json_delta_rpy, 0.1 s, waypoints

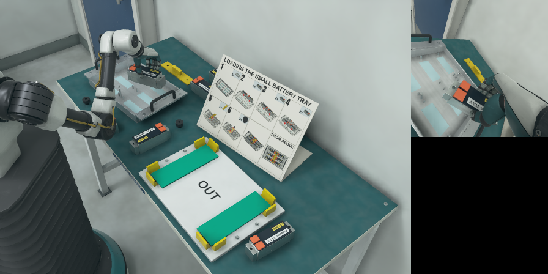R 551 -299 167, 0 0 -100, 97 -24 0, 42, tips 15 17 125, 21 74 125, 4 74 126, -12 74 122, -28 70 109. Base. Camera -700 -850 1104, 70 17 -70, 23 -97 -1

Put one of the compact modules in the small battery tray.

{"arm": {"position": {"x": 45.6, "y": -14.0, "z": -1.2}, "rotation": {"roll": 0.2, "pitch": -0.4, "yaw": -5.0}, "grip": 0.28, "thumb": {"thumb_x": -0.2, "thumb_y": 32.0, "thumb_z": -9.0}, "index": {"index_x": -1.1, "index_y": -17.7, "index_z": -4.1}, "middle": {"middle_x": -0.2, "middle_y": -10.2, "middle_z": -2.7}, "ring": {"ring_x": 0.3, "ring_y": -5.3, "ring_z": -1.0}, "little": {"little_x": 0.0, "little_y": -0.1, "little_z": 0.0}}, "base": {"forward": -0.4, "left": 0.9, "turn_left": 0.1}}
